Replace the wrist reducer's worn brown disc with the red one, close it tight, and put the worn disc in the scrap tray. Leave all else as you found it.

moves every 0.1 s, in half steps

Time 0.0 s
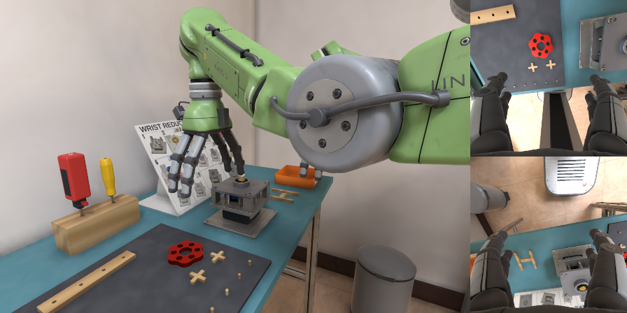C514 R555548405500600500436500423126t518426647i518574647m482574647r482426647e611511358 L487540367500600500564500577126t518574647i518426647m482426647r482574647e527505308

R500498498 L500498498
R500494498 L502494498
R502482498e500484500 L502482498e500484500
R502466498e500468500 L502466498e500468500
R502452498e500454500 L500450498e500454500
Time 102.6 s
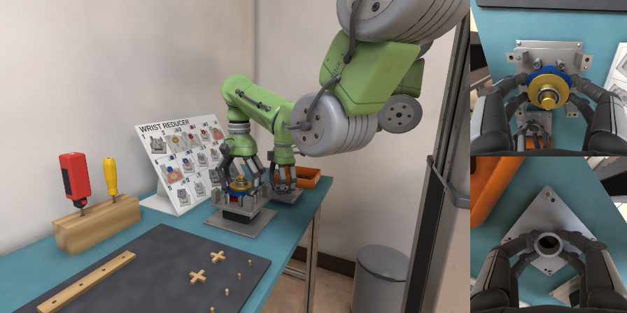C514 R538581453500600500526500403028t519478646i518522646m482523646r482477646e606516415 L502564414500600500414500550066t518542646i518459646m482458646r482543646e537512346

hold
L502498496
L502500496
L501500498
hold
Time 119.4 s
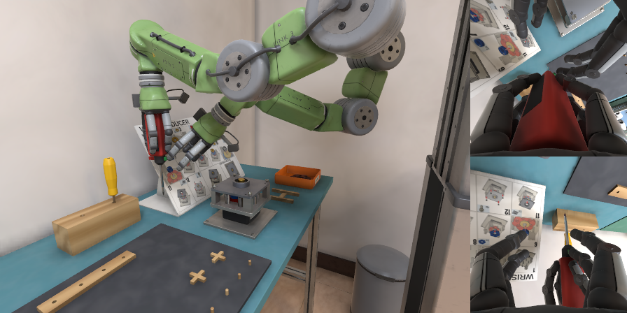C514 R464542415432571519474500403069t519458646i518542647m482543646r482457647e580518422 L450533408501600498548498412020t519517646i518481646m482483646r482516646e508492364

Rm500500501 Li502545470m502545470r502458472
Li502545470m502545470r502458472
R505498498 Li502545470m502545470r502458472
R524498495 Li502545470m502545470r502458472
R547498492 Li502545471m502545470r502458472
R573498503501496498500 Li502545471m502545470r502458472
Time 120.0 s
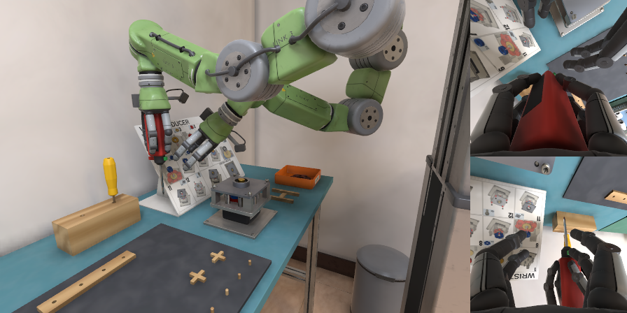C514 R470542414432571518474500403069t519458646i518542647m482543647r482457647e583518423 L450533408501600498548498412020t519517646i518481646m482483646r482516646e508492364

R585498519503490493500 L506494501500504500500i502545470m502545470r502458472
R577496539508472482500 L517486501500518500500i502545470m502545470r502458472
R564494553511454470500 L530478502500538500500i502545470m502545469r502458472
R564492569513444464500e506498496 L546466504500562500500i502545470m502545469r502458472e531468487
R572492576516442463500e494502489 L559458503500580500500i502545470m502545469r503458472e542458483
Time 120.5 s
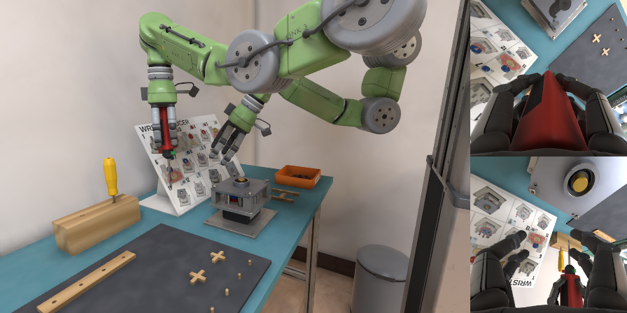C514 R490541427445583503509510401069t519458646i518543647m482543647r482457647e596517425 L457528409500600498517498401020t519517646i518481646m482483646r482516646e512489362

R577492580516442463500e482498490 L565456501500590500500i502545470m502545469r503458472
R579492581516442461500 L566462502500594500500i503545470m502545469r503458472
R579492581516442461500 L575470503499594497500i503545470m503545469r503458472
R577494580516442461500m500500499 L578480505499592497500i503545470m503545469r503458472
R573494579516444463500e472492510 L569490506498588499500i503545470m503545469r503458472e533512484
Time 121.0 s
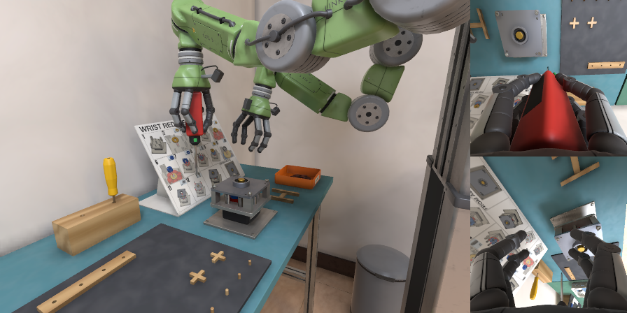C514 R509540446472596495557512418069t519458646i518543647m482543647r482457646e590516424 L473521410498600499445498417020t519517646i518481646m482483646r482516646e524481356

R568494575515448465500 L555498504500582500500i503545470m503545469r503458472
R560494564513454469500 L545508502499570497500i503545470m503545469r503458472
R550494552512462472500 L539514501499554497500i503545470m503545469r503458472
R537496535509472480500e497468501 L527516498500538500500i503545470m503545469r503458472e509520493
R525496524505482487500 L513514499500524500500i503545470m503545469r503458472
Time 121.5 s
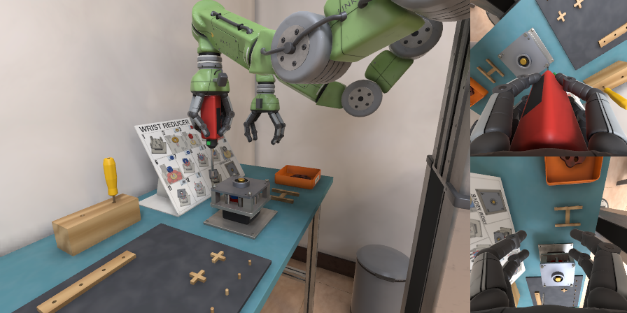C514 R524539461498600499585501448069t519458646i518543647m482543646r482457646e587506426 L484524410497600499408497462020t519517646i518481646m482483646r482516646e530485352

R512498512 L505510498i503545470m503545469r503458472
R505498504 Li503545470m503545469r503458472
Li503545470m503545469r503458472
Li503545470m503545469r503458472
L503496499i503545470m503545469r503458472
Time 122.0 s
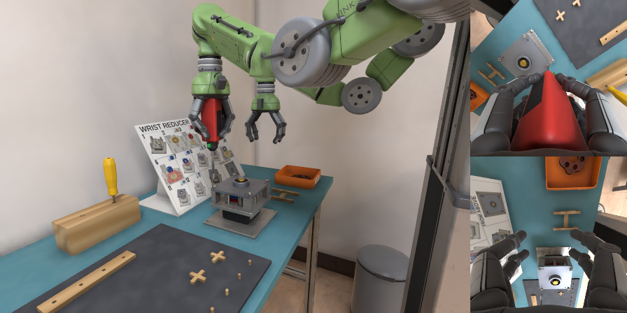C514 R525539463500600499586500449069t519458646i518543647m482543646r482457646e587504426 L484525410498600499407498464020t519517646i518481646m482483646r482516646e530487352

Li503545470m503545469r503458472
Li503545470m503545469r503458472
Li503545470m503545469r503458472
Li503545470m503545469r503458472
Lt498469483i503545470m503545469r503458472
Li503545470m503545469r503458472
Li503545470m503545469r503458472
Li503545470m503545469r503458472
R502498496 Li503545470m503545469r503458472
Li503545470m503545469r503458472
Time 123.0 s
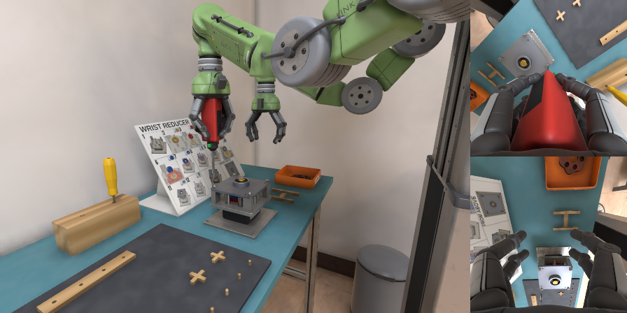C514 R525539462500600499586500449069t519458646i518543647m482543646r482457646e587504426 L484525411498600499407498464020t519517646i518481646m482483646r482516646e530487353

Li503545470m503545469r503458472
Li503545470m503545469r503458472
Li503545470m503545469r503458472
L501500498i503545470m503545469r503458472
L502508496501500498500i503545470m503545469r503458472
L502512496i503545470m503545469r503458472
L501508498i503545470m503545469r503458472
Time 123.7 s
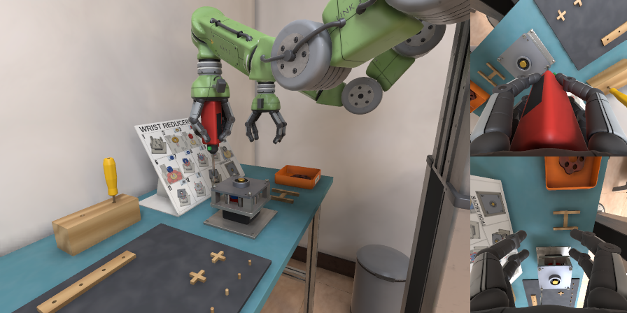C514 R525539462500600499586500449069t519458646i518543647m482543646r482457646e587504426 L484527410499600499407499464020t519517646i518481646m482483646r482516646e530488352

L501506498i503545470m503545469r503458472
L503504499i503545470m503545469r503458472
L503510499i503545470m503545469r503458472
L503518499i503545470m503545469r503458472
L502520496i503545470m503545469r503458472
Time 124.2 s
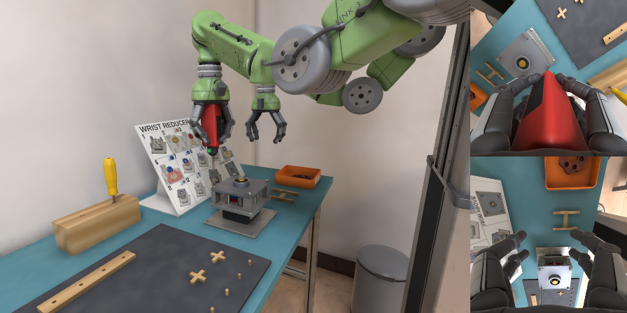C514 R526539462500600500586500449069t519458646i518543647m482543646r482457646e587504426 L484529411498600500407498464020t519517646i518481646m482483646r482516645e530489352

Li503545470m503545469r503458472
L500520496t499468481i500544471m500544470
L500520496
hold
hold
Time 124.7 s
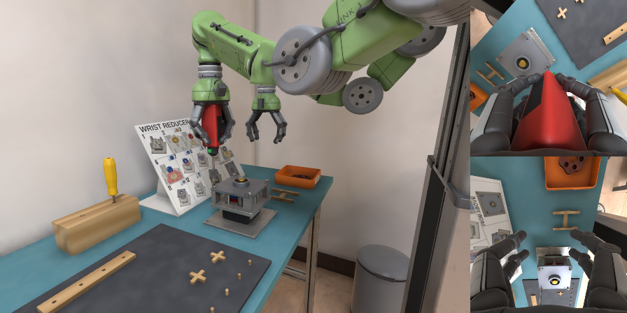C514 R526539462500600500586500449069t519458646i518543647m482543646r482457646e587504426 L484529411498600500407499464020t520516645i518481646m482483646r482516645e530490353

hold
L500520494
hold
hold
L502518496
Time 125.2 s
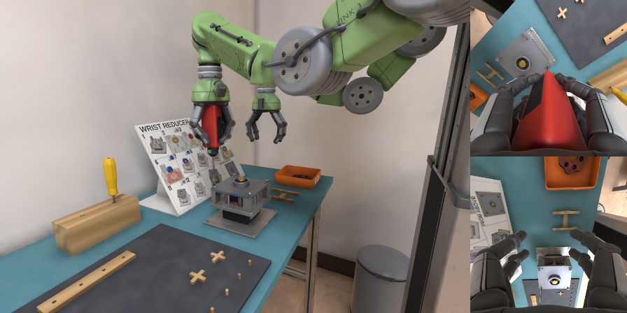C514 R526539462500600500586500449069t519458646i518543647m482543646r482457646e587504426 L484529411498600500407499464020t520516645i518481646m482483646r482516645e530490352

hold
hold
hold
L501518494
hold
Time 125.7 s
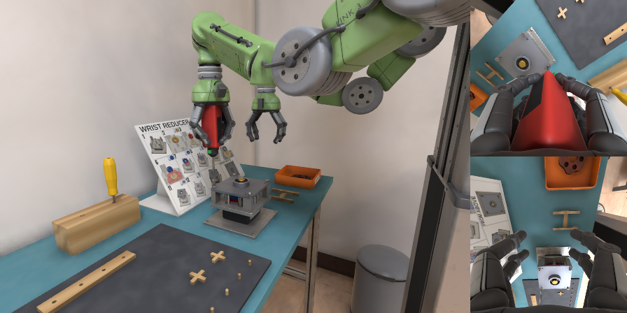C514 R526539462500600500586500449069t519458646i518543647m482543646r482457646e587504426 L484529411498600500407499463020t520516645i518481646m482483646r482516645e530490352

L502518496
L502518496
hold
hold
hold
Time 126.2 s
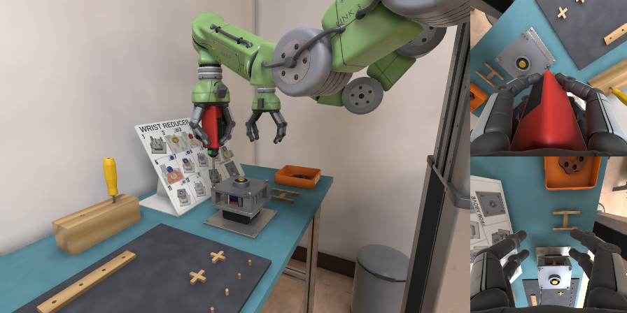C514 R526539462500600500586500449069t519458646i518543647m482543646r482457646e587504426 L484530411498600500407499463020t520516645i518481646m482483646r482516645e530490352

hold
hold
L500516496
hold
L501516494
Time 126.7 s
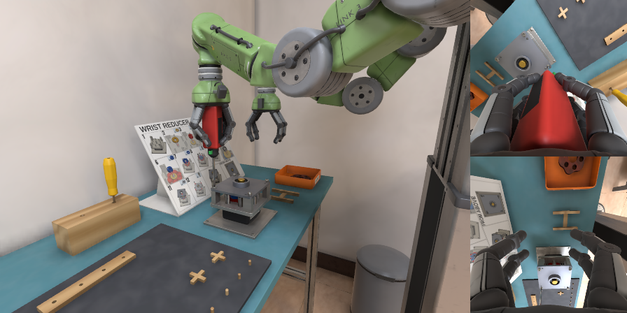C514 R526539462500600500586500449069t519458646i518543647m482543646r482457646e587504426 L484530411498600500407499463020t521516645i518480646m482483646r482516645e530490352

L500516496
L500516496498504499500
hold
hold
L500506496498494499500
L500496496498486499500
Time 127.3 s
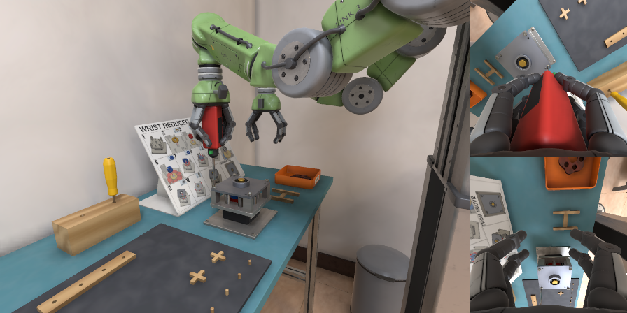C514 R526539462500600499586500449069t519458646i518543647m482543646r482457646e587504426 L484530411499600500409499458020t520516645i518480646m482483646r482516645e530491352

L500488496
L502480496
L503474497500510500500
L510476502500518500500
L525484517500514500500
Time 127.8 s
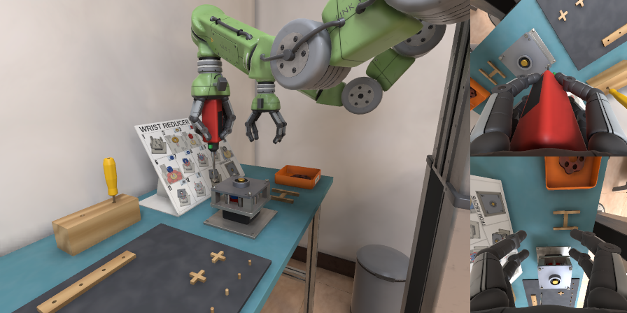C514 R525539462500600500586500449069t519458646i518543647m482543646r482457646e587504426 L485526411499600500408499462020t520516645i518480646m482483646r482516645e530488352

L543492538
L562496554e507494518
L580498558e512496518
L594498540500500500500e522500505
L602500515e527506488
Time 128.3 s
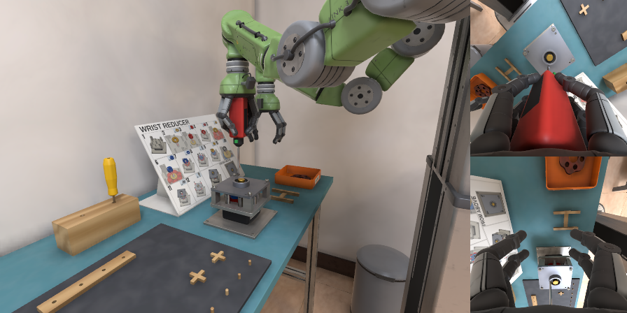C514 R525539463500600499586500449069t519458646i518543647m482543646r482457646e587504426 L504526423499600499407498464020t520516645i518480646m482483646r482516645e532487356

L598500494e527508472
L586498482e524508469
L562498481e515506474
L540500489e510502482
L518500494
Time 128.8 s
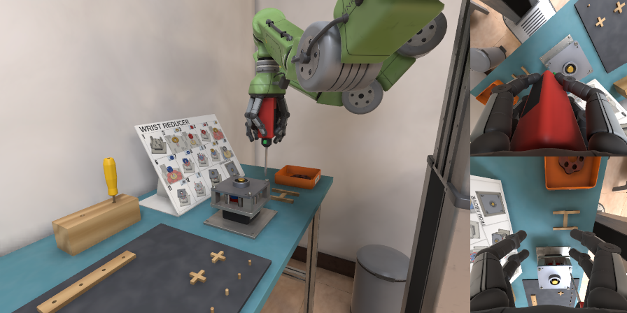C514 R525539462500600499586500449069t519458646i518543647m482543646r482457646e587504426 L521526420499600500407499464020t520516645i518480646m482483646r482516645e538489350

hold
hold
hold
hold
hold
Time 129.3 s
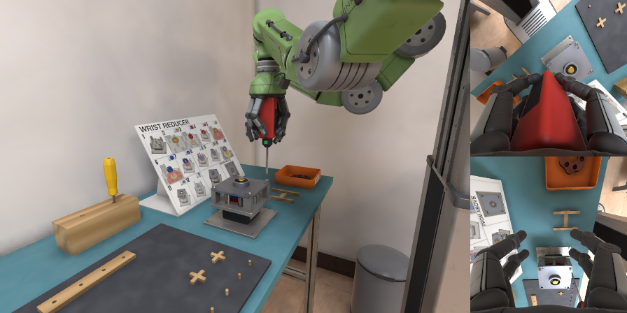C514 R525539462500600499586500449069t519458646i518543647m482543646r482457646e587504426 L521526420499600499407499464020t520516645i518480646m482483646r482516645e538488349

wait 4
L502498496
hold
hold
L501498498
hold
Lt497469483i501545471m501544471r501458472
L502502501503504499500
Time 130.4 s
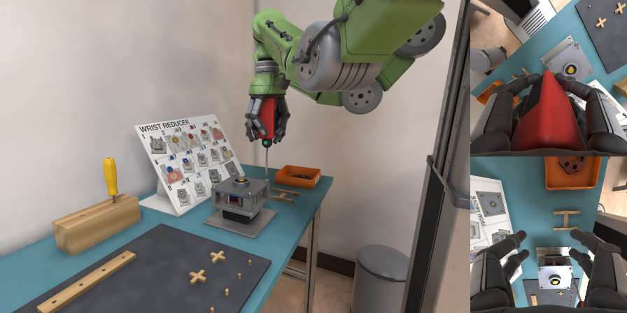C514 R525539462500600499586500449069t519458646i518543647m482543646r482457646e587504426 L521526420499600499407499464020t520516645i518480646m482483646r482516645e538489349

L502506501503508499500i501545471m501544471r501458473
L501506498i501546471m501544471r501458473
L501506498i501546470m501544470r501458472
L501506498i501545470m501544470r501458472
L503506499i501545470m501544470r501458472
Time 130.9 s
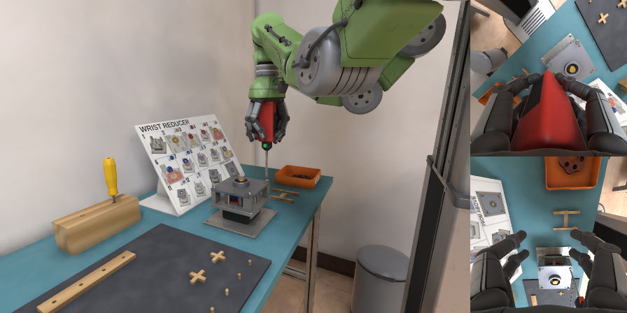C514 R525539462500600499586500449069t519458646i518543647m482543646r482457646e587504426 L521528420500600501405500467020t520516645i518480646m482483646r482516645e538490349

L502514496i501545470m501544470r501458472e501502494
L502520496i501545471m501544471r501458472e501504492
L502522496i501545471m501544470r501458472
hold
L500522496
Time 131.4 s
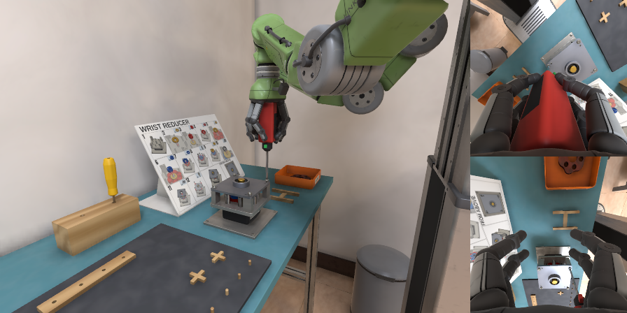C514 R526539462500600500586500449069t519458646i518543647m482543646r482457646e587504426 L521529421499600501406500467020t520516645i518480646m482483646r482516645e538490349

hold
hold
hold
hold
L500522496
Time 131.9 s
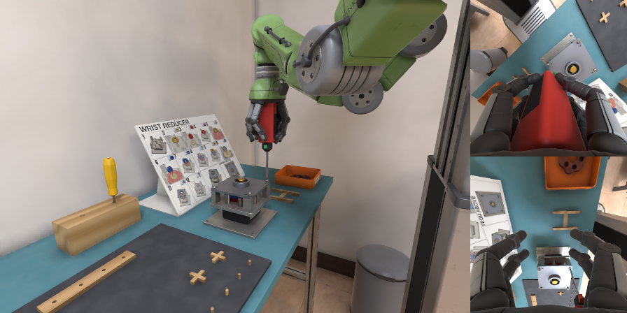C514 R526539462500600500586500449069t519458646i518543647m482543646r482457646e587504426 L521529421499600501406500467020t520516645i518480646m482483646r482516645e538490349

hold
hold
hold
hold
hold
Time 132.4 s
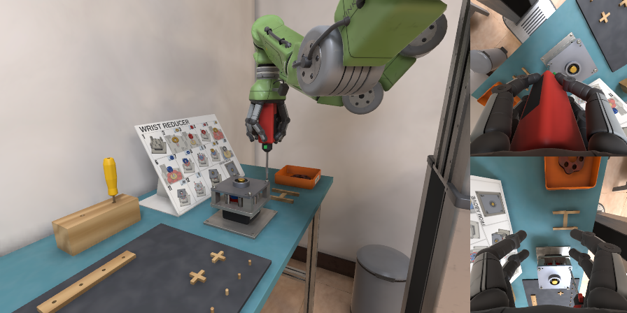C514 R526539462500600500586500449069t519458646i518543647m482543646r482457646e587504426 L521529421499600501406500467020t520516645i518480646m482483646r482516645e538490349

L500520496
hold
L500520496
hold
L500520496
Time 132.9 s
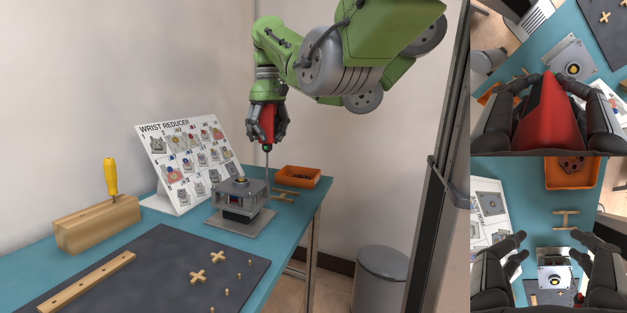C514 R526539462500600500586500449069t519458646i518543647m482543646r482457646e587504426 L521530421500600501406500467020t520516645i518480646m482483646r482516645e538490349

hold
hold
hold
L500518496
hold
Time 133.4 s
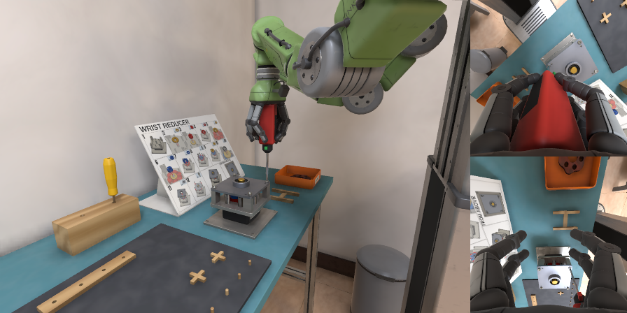C514 R526539462500600500586500449069t519458646i518543647m482543646r482457646e587504426 L521530421499600501406500466020t520516645i518480646m482483646r482516645e538491349

hold
hold
hold
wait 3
L500508496498496499500
L500498496500488500500
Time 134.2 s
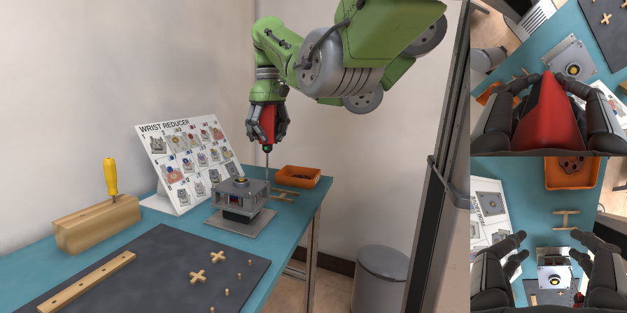C514 R526539462500600500586500449069t519458646i518543647m482543646r482457646e587504426 L521530421500600501406500465020t520516645i518480646m482483646r482516645e538491349

L500490496500490500500
L499482497500498500500
L501476498500510500500
L497476501500518500500
L480486511500514500500
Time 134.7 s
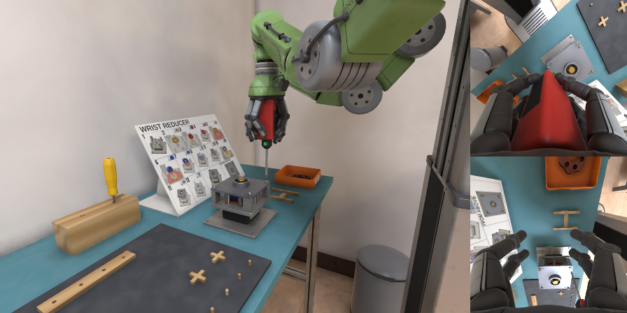C514 R525539462500600499586500449069t519458646i518543647m482543646r482457646e587504426 L521526421500600500406500465020t520516645i518480646m482483646r482516645e538488349

L459494524
L437498536
L423498543
L426498542502500501500
L437498536
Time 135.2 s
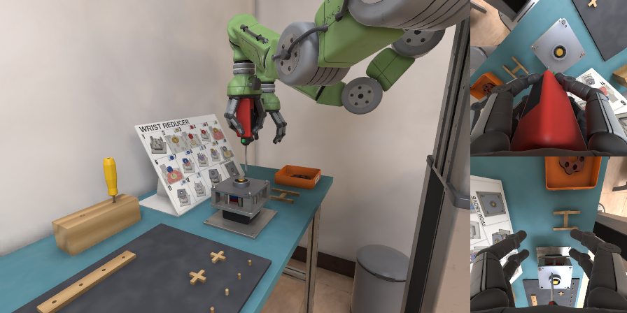C514 R525539463500600500586500449069t519458646i518543647m482543646r482457646e587504426 L505526430501600500405500468020t520516645i518480646m482483646r482516645e531486361

L458496523
L473496512
L488496503
hold
hold
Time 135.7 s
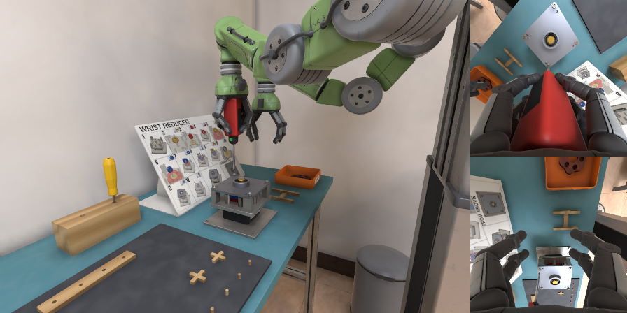C514 R525539462500600499586500449069t519458646i518543647m482543646r482457646e587504426 L498526434500600500405500468020t520516645i518480646m482483646r482516645e528485366

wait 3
L503498499
hold
Lt498469482i500545472
hold
hold
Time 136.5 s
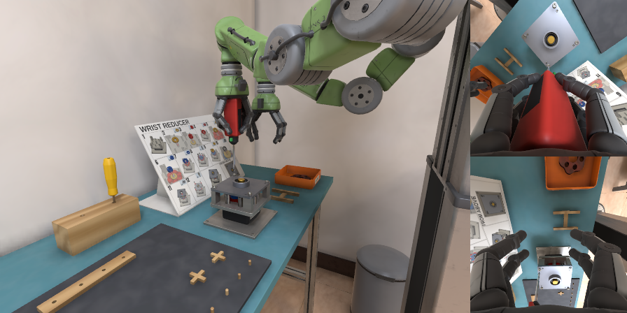C514 R525539462500600499586500449069t519458646i518543647m482543646r482457646e587504426 L498526434500600501405500467020t520516645i518480646m482483646r482516645e528486366

L501500498
L501504498
L501506498
L501506498
L502506496
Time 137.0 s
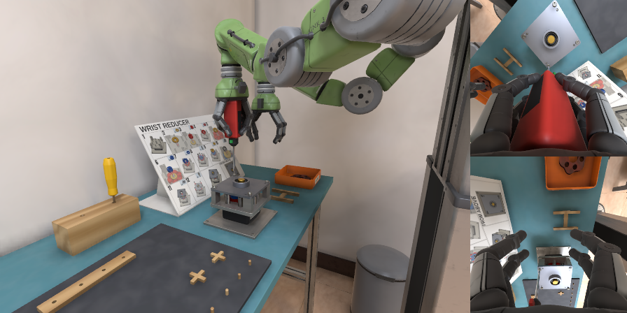C514 R525539462500600499586500449069t519458646i518543647m482543646r482457646e587504426 L498528434500600501405500468020t520516645i518480646m482483646r482516645e528487366

L502506496
L502512496
L501520498
L502522496
hold
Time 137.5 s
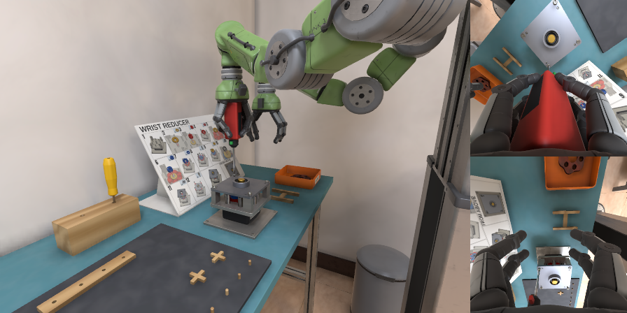C514 R526539462500600500586500449069t519458646i518543647m482543646r482457646e587504426 L498529434500600501405500467020t520516645i518480646m482483646r482516645e528488366

hold
hold
hold
hold
hold
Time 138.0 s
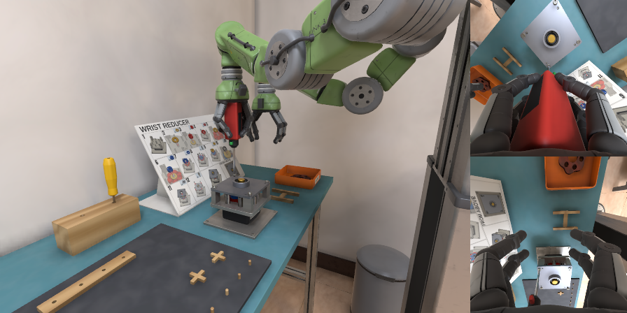C514 R526539462500600500586500449069t519458646i518543647m482543646r482457646e587504426 L498529434500600501405500467020t520516645i518480646m482483646r482516645e528488366

hold
L500520496
hold
L500520496
hold
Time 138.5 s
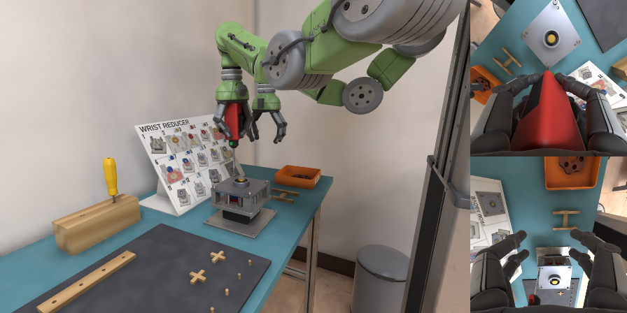C514 R526539462500600500586500449069t519458646i518543647m482543646r482457646e587504426 L498529434500600501405500467020t520516645i518480646m482483646r482516645e528488366

hold
hold
L502520494
hold
hold
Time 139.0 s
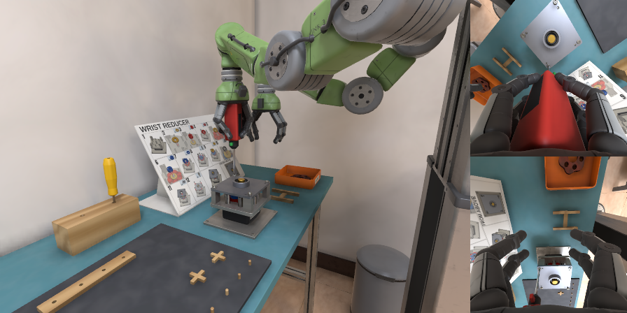C514 R526539462500600500586500449069t519458646i518543647m482543646r482457646e587504426 L498530434500600501405500467020t520516645i518480646m482483646r482516645e528488366

L500518496
hold
hold
hold
L502518496
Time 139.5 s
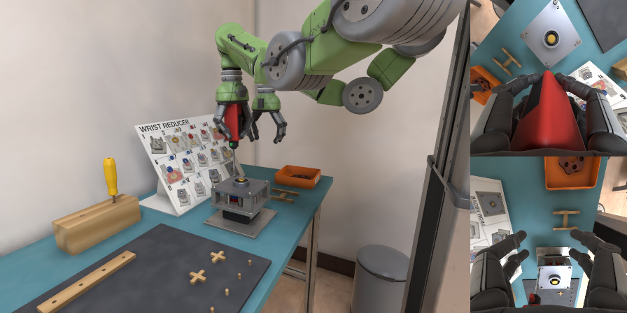C514 R526539462500600500586500449069t519458646i518543647m482543646r482457646e587504426 L498530434500600501405500467020t520516645i518480646m482483646r482516645e528488366

hold
hold
L501518494
hold
hold
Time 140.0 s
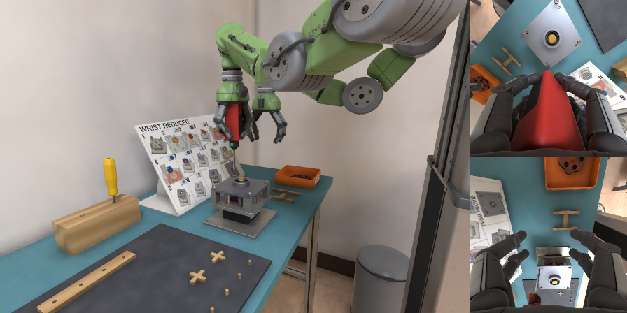C514 R526539462500600500586500449069t519458646i518543647m482543646r482457646e587504426 L498530434500600501406500466020t521515645i518480646m482483646r482516645e528488366

R498500499
hold
L500518496
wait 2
L500508496497494501500
L500498496497486501500
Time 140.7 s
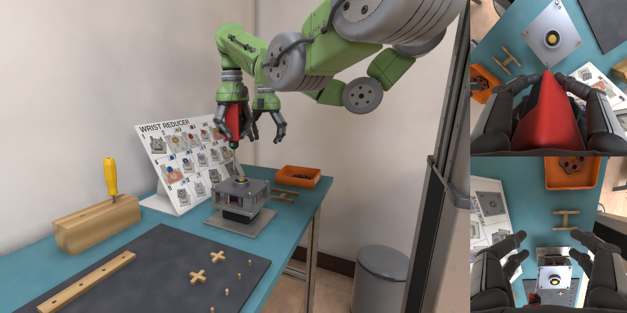C514 R526539462500600500586500449069t519458646i518543647m482543646r482457646e587504426 L498530434499600501407500463020t521515645i518480646m482483646r482516645e528488366

L500488496500490500500
L500480496
L502476494500510500500
L502478490500518500500
L497484471500516500500
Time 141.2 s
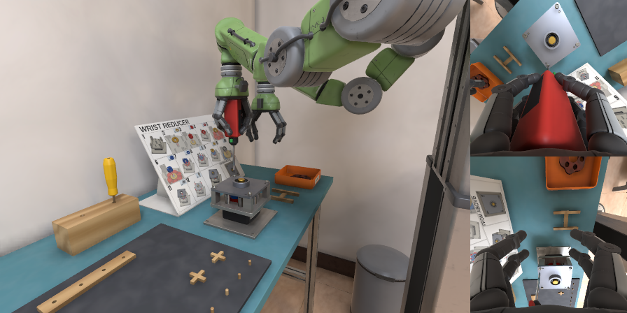C514 R525539463500600499586500449069t519458646i518543647m482543646r482457646e587504426 L498527434500600500407500463020t520516645i518480646m482483646r482516645e528486366

L489492443
L485496418
L486496399
L510498395
L535500402e545510419
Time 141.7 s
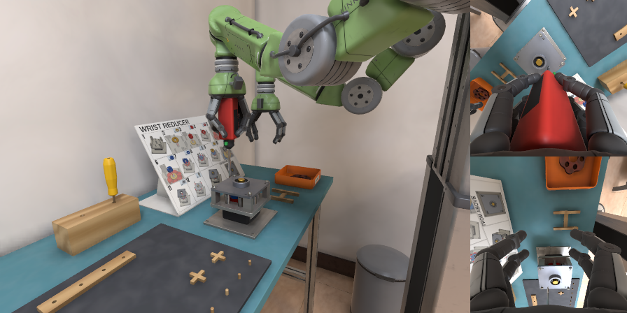C514 R525539462500600499586500449069t519458646i518543647m482543646r482457646e587504426 L496525413500600501405500468020t520516645i518480646m482483646r482516645e534486349

L553502416e545514426
L557502433
L546502454
L530500471
L515500485
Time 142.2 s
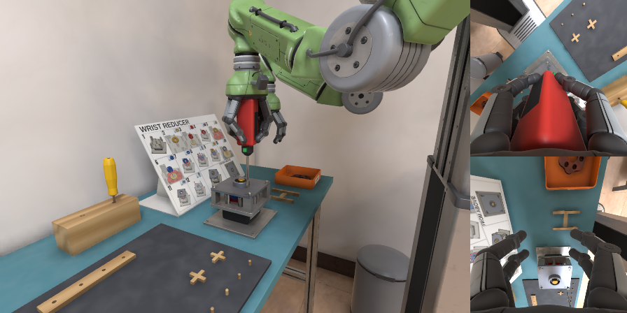C514 R526539462500600499586500449069t519458646i518543647m482543646r482457646e587504426 L507526398499600501405500468020t520516645i518480646m482483646r482516645e543489334

hold
hold
hold
hold
hold
hold
